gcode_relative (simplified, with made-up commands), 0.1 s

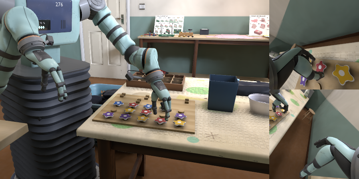R 419 -197 170, 0 0 -100, 100 0 0, 81, tips 13 -10 103, 18 89 104, 3 89 105. L 575 97 42, 0 1 -100, -96 27 0, 29, tips 13 -11 104, 13 -68 105, 5 -37 62. Base. Camera 936 -476 364, -61 73 -32, 77 64 0

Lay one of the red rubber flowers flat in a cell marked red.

T2 G91 G1 X-0.6 Y0.5 Z-3.0 A0.0 B0.0 C0.0 S29.9
